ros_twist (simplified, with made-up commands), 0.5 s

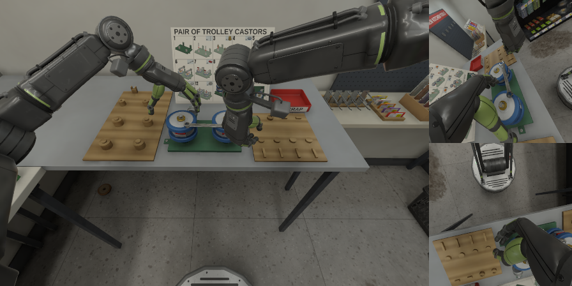R 462 -113 135, 51 -60 -62, -40 48 -78, 15, tips 15 32 124, 24 61 126, 6 62 125, -10 40 66, -21 39 60. L 532 118 156, -4 3 -100, -17 98 3, 96, tips 15 20 118, 21 -112 120, 4 -114 121, -13 -115 117, -28 -111 97. Base. Head 0 48. Camera 103 2 494, 67 0 -75, 0 -100 0

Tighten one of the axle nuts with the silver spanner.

right_twist: {linear: {x: 0.040, y: 0.200, z: -0.029}, angular: {x: -0.48, y: -0.67, z: 0.86}}
right_gripper: {position: 0.015}
right_thumb: {thumb_x: 0.000, thumb_y: 0.000, thumb_z: 0.000}
right_index: {index_x: 0.000, index_y: 0.000, index_z: 0.000}
right_middle: {middle_x: 0.000, middle_y: 0.000, middle_z: 0.000}
right_ring: {ring_x: 0.000, ring_y: 0.000, ring_z: 0.000}
right_little: {little_x: 0.000, little_y: 0.000, little_z: 0.000}
left_twist: {linear: {x: 0.060, y: 0.050, z: 0.003}, angular: {x: -0.05, y: -0.05, z: -0.59}}
left_gripper: {position: 0.096}
left_thumb: {thumb_x: 0.000, thumb_y: -0.001, thumb_z: 0.002}
left_index: {index_x: 0.000, index_y: -0.002, index_z: -0.001}
left_middle: {middle_x: 0.000, middle_y: 0.000, middle_z: 0.000}
left_ring: {ring_x: 0.000, ring_y: 0.000, ring_z: 0.000}
left_little: {little_x: 0.000, little_y: 0.000, little_z: 0.000}
cmd_vel: {linear: {x: 0.000, y: 0.000}, angular: {z: 0.000}}
head: {pan: 0.00, tilt: 0.00}
